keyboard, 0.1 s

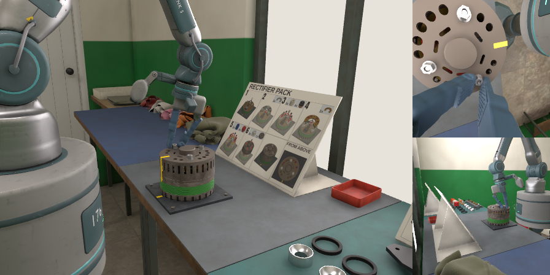R -94 267 882, -26 97 0, -97 -26 -3, 12. Camera 399, 0 27 96, 100 0 0

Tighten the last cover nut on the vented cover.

> a1 s1 z15
